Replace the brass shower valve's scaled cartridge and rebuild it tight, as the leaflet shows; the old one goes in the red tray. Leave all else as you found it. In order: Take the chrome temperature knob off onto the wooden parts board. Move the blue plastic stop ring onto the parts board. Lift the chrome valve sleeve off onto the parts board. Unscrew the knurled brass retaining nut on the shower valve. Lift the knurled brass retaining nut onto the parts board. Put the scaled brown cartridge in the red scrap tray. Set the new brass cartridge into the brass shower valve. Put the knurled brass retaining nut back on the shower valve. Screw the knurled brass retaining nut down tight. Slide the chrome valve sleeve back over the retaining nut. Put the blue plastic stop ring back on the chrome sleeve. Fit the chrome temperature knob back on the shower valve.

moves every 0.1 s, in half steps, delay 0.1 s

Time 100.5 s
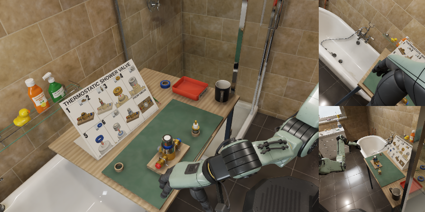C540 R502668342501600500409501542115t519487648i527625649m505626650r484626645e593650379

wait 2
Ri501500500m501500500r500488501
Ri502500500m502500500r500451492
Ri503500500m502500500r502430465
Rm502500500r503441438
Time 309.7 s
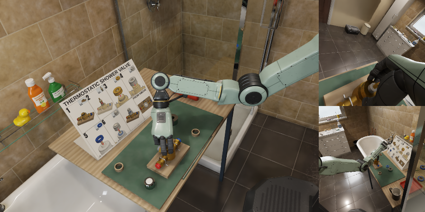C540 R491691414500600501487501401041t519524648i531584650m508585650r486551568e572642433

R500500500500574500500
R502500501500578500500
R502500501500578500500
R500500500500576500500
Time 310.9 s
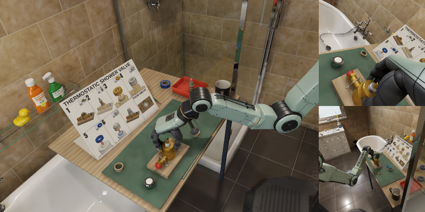C540 R490691414500600499403500525041t519524649i531585650m508585650r486552568e602665419

R501500498502572499500
R501500498502576499500
R501502498501578498500
R501502498501580496500
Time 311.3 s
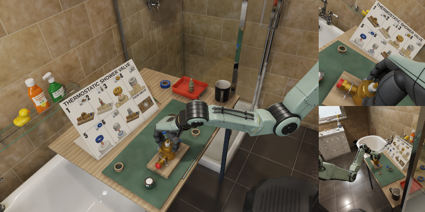C540 R490692415499600499432500573041t519524649i531585650m508585650r486552568e597662412

R501500498501578496500
R501500498501572496500
R501500498501562496500
R501500498501544498500
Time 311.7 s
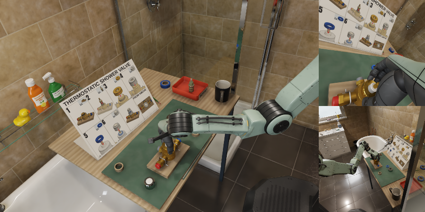C540 R490692415499600499482501598041t519524649i531585650m508585650r486552568e584653406

R501500498501526498500
R501500498501514498500
hold
Rt502514497i499493498m500491497
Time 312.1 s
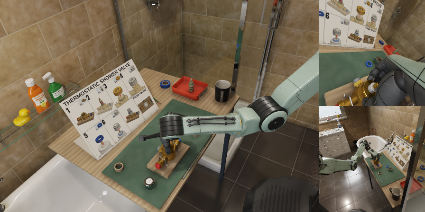C540 R491692415499600500501500600041t519524649i531585650m508585650r486552568e578647404

Rt502516497i499492498
Rt502513498i499493499m500492498
R501500498t500504500i500498500m500497500
Rt500499500i500501500m500500501
Rm500501500
Rt500499500
Rt500499500i500501500m500501499
Rt500497500i500503500m500502500
Rt500496500i499505500m500506499r500498503
Rt500498500i499505500m500507499r500497507
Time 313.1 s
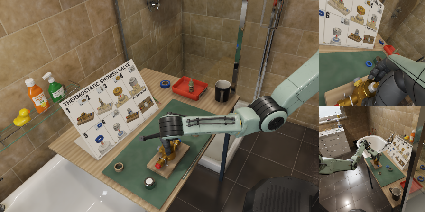C540 R491692415500600500501500600047t519522649i531588650m508588650r486552568e578646404

Ri500502500m500503499r500497508
R500500500500498500500r500499507
R500500500500488500500r500499505
R500498500500472500500r500500503
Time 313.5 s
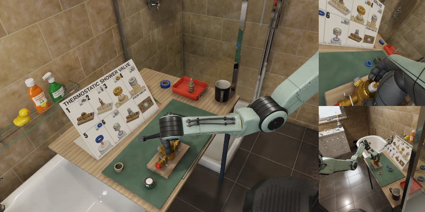C540 R491692415500600500500500600054t519520649i531592650m508593649r486549576e578646404

R502500501500452500500r500500502
R502500501500436500500
R501500502500428500500
R499500502500422500500
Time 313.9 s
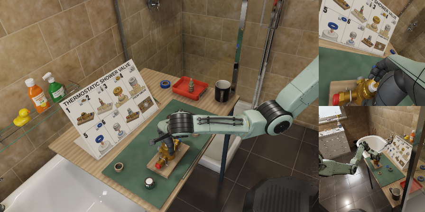C540 R490692415501600500466501594054t519520649i531592650m508593649r486549579e586654406

R500502500499422502500
R500502500499426502500
R500500500498428499500
R500500500498428499500
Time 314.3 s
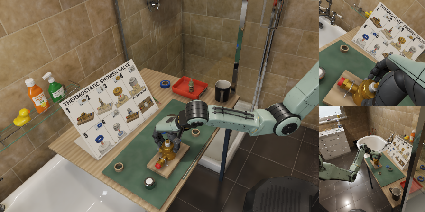C540 R490692415501600501419500559054t519520649i531592650m508593649r486549580e598663413

R499500502498428501500
R501502502498430501500
R499500502498430501500
R500500500498430501500
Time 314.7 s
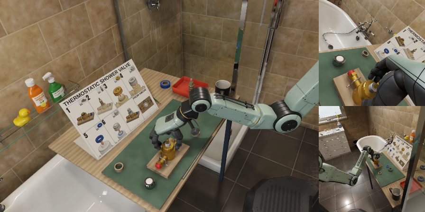C540 R490692414501600501400501508054t519520649i531592650m508593649r486549580e601665419

R500498500498428499500
R499500502498428499500
R498500501498428499500
R498500499499426498500
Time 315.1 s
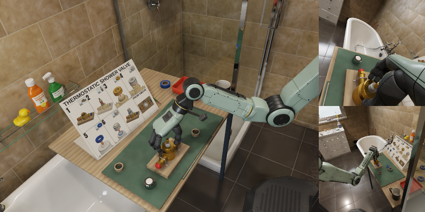C540 R490692414500600502411501454054t519520649i531592650m508593649r486549580e597663426

R500498500499422498500
R499498502497422497500
R499498502497426497500
R499498502499434498500
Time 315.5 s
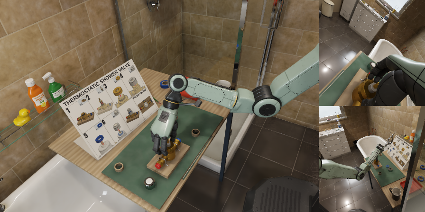C540 R490692414500600501451501413054t519520649i531592650m508593649r486549580e584654431

R500498500498450499500
R501498498498468499500
R502498499501486498500
hold
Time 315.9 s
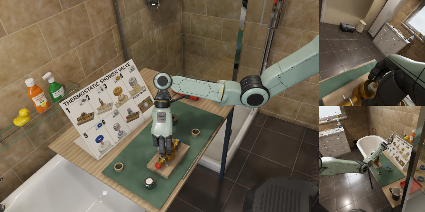C540 R491692414499600500489500401054t519520649i531592650m508593649r486549580e574643433

R500500500500500500500
hold
Rt500502500i500498500m500499500
Rt500505500i500495500m500496500
hold
Rt500505500i500495500m500496500
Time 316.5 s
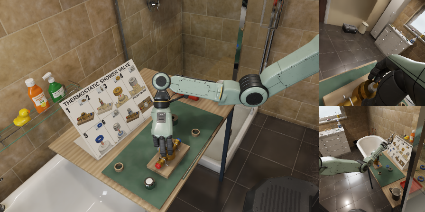C540 R491692414500600501490501400050t519522649i531590650m508591649r486549580e573643433

Rt500499500i500495500m500496500
Ri499500500m500496501
Rm500496501
Ri500501500m500495500
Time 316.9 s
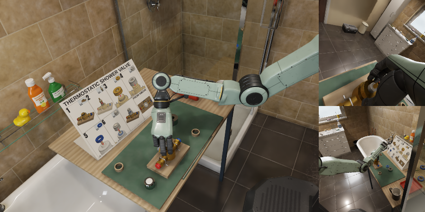C540 R491692413500600501490501401046t519522649i531587650m508586650r486549580e573643433

Rt501514498i500492499m500495498r500500499
Rt502528494i499486497m500489496r500500496
Rt504538489i498481495m499483493
Rr500500496
Rt504537489i498480495m499482493r500500497
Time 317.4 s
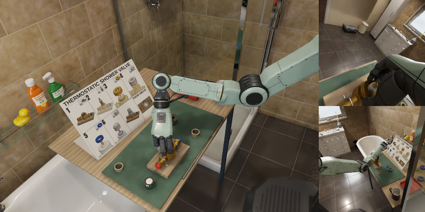C540 R491692414500600501490501401041t519525648i531585650m508585650r486549576e573643433

Rr500500497
Rt503530492i498484496m500485495r500501497
Rt502526494i498486497m500487496r500501497
R500500500500508500500r500501497
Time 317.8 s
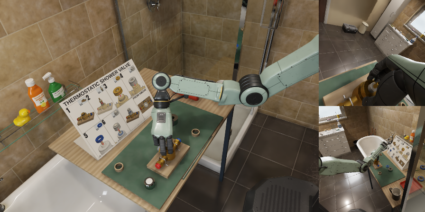C540 R491692414500600501490501401040t519525649i532584650m507584650r486549572e573643433

R500500500500518500500r500501497
R500500500500532500500
R500500500500544500500
R500500500500556500500t503529492i497486496r500501499
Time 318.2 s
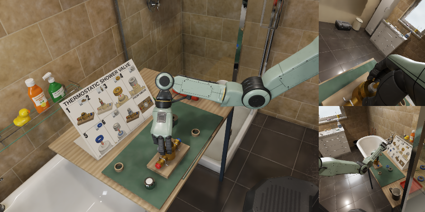C540 R491692414500600501476501403041t518525649i532584650m508584650r486550569e577647432

R500500500500564500500t504532491i497484496m500485495
R500500500499568502500t505536489i497482495m500483494r500501499
R500500500499570502500t505537489i498481495
R502500501500570500500
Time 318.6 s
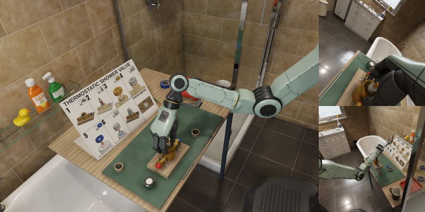C540 R490692414501600500434501424040t518525649i531584650m508584650r486551568e589657430

R502500501502566501500
R501500498502558501500
R501500498502548501500
R501500498500532500500
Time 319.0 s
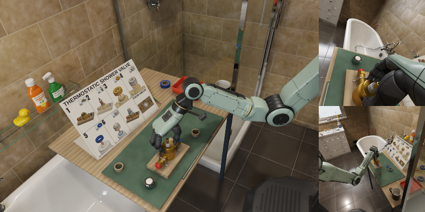C540 R490692414500600500406500466040t518525649i532584650m508584650r486552567e598664425

R500500500500520500500
hold
Rt505531492i497484496m499485495
Rt505526494i497486497m499487496
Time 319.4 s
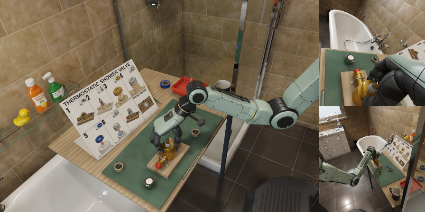C540 R490692414500600500402500483040t518525649i532584650m508584650r486552567e600665423

Rt505530492i497484496m499486495
R501500498500502500500m500486495
R501500498500506500500t505534490i498482495m500484494
R500500500500510500500t505537488i497480494m500483493
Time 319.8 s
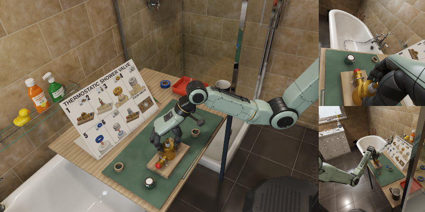C540 R490692414500600500401500483040t519525649i531584650m508584650r486552567e600665423

R500500500500512500500
R501500498500512500500m500483494
R500498500500512500500
R500498500500512500500
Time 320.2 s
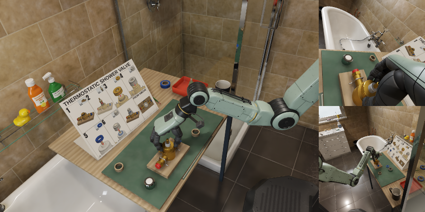C540 R490692414500600500400500491040t519525648i531584650m508584650r486552567e601665422

R501500498502512501500
R501498498502512501500
R500498500500512500500
R500500500500512500500
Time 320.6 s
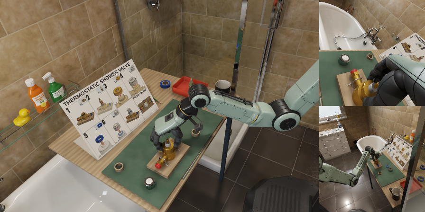C540 R490692414500600500400500500040t517525648i531584650m509585650r486552567e601665420

R500498500500512500500
R500498500500512500500t508537489
R500500500500512500500
R500498500500512500500
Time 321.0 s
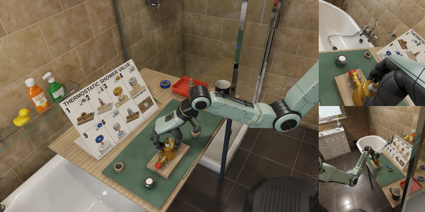C540 R490692414500600500400500509040t517525648i531584650m509585650r486552567e602665420

R500498500501510498500
hold
R500498500500506500500t509537489m499482494
hold
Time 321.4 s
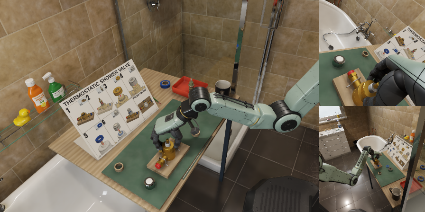C540 R490692414501600500401501514040t517525648i531584650m509584650r486552567e601665419

R500498500500506500500
R500498500500506500500
R500498500500506500500t510538488
hold
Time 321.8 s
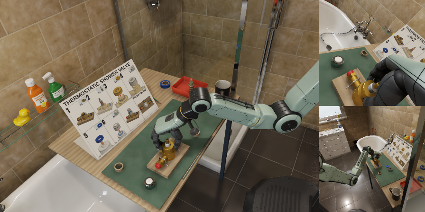C540 R490692414501600500402501518040t517525648i531584650m509584650r486552567e601665419

R500500500500504500500
R501498498500506500500
R501498498500506500500
R500500500500506500500
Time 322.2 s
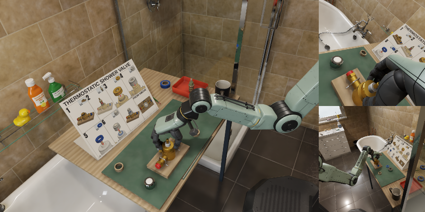C540 R490692414500600500402500521040t518525648i531584650m509585650r486552567e601665418

R500498500500506500500
R500498500500506500500
R500500500500500500500
hold
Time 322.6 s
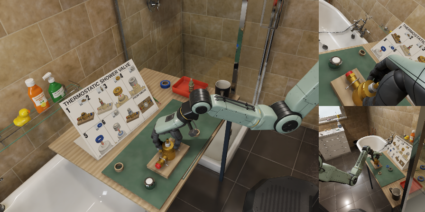C540 R490692415500600500403500524040t518525648i531584650m509584650r486552567e601665418

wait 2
Rt510538488
hold
R500500500500506500500
R500500500500514500500
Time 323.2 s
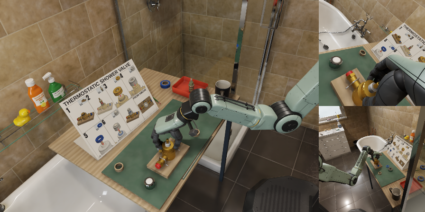C540 R490692415500600500402500522040t518525649i531584650m509584650r486552567e601665418

R500500500500518500500
R500500500500518500500
R500500500500512500500
hold
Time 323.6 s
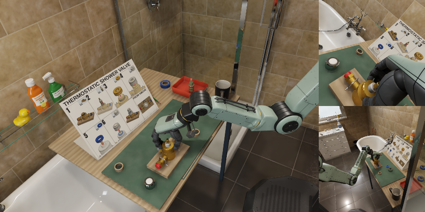C540 R490692415500600500405500532040t518525649i531584650m509584650r486552567e601665417

hold
R500500500500506500500
R501500498500510500500
R501500498500512500500t511538488
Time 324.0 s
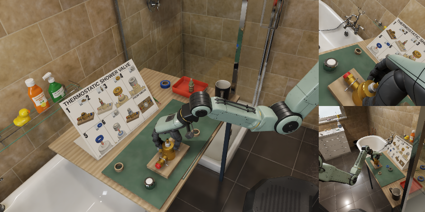C540 R490692415500600500406500535040t518525649i531584650m509584650r486552567e601665417

R500500500500510500500
hold
R500500500500504500500
hold
hold
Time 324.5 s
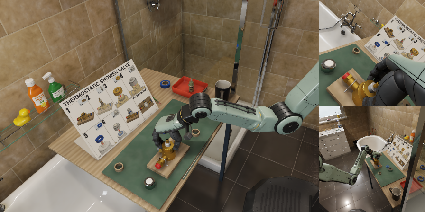C540 R490692415500600500408500539040t518525649i531584650m509584650r486552567e601665416

R500500500500506500500
R500500500500508500500
R500500500500510500500t513538488m498482494
R500500500500510500500
hold
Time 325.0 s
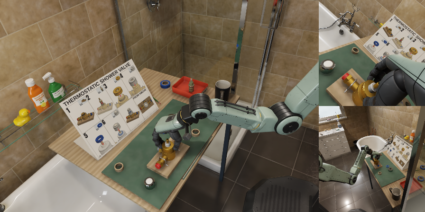C540 R490692415500600500409500542040t517525648i531584650m508584650r486552567e600665415

hold
Rt511529492i498485496m500487495
Rt504510499i499495499m500495499
Rt500499500i500501500m500501500
hold
Rt501500500i499501500m500501500
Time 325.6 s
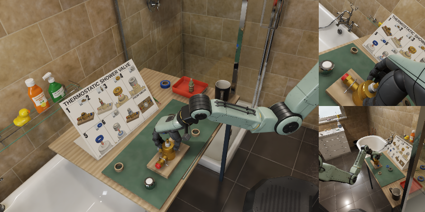C540 R490692415500600500410500544043t516523649i532585650m507585650r486552567e600664415

Rt501500500i499501500m500501500
Rt501498500i500503500m500503500
Rt502495500i500507500m500506500r500499503
Rt503495500i500507500m501506500r500499506
Rt502498500i500504500r500499506
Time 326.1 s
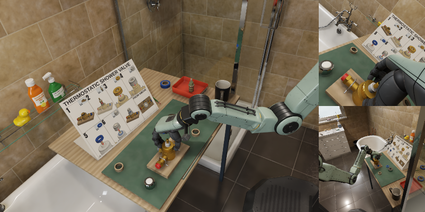C540 R490692415500600500411500545049t517521649i531589650m507589650r486551568e600664415

Rr500499507
Rt500501500r500499506
Rt500501500r500498505
Rt500501500
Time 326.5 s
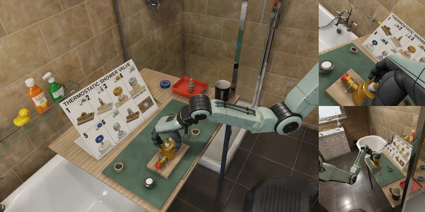C540 R490692415500600500411500545056t519518649i531593650m508593650r487550577e600664415

hold
hold
R500492500t500497500i500503500m500503499
R500482500t500494500i500506500m500506499
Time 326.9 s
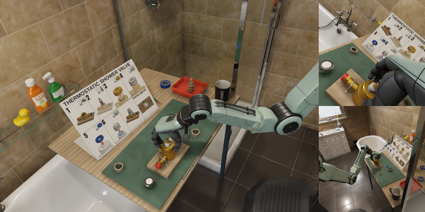C540 R490692415500600500411500545055t519519649i531593650m508593650r487548579e600664415

R500468500t500495500
R500456500m500503500
R499440502
R500432508
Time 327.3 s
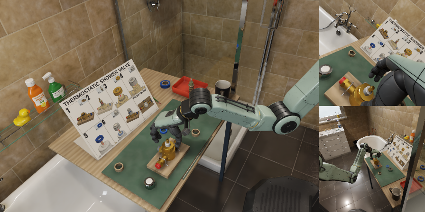C540 R490684415500600500411500545066t519514649i531599650m508599650r487548579e598663415

R503446532
R504468559
R508488575501498498500
R508498579
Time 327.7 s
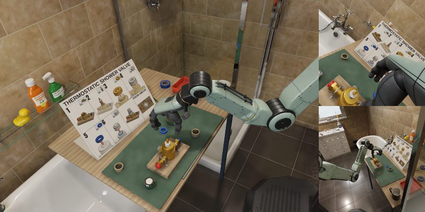C540 R491673424500600500411500545066t519514649i531599650m508599650r487548579e594661417

R508504579
R508504579
R508504579500500500500
R508504581
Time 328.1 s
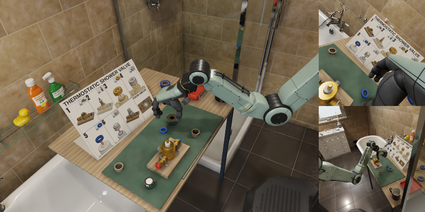C540 R493674441501600500410501544066t519514649i531599650m508599650r487548579e595662425

R508504581
R508504579500498500500
R509508577
R509516571
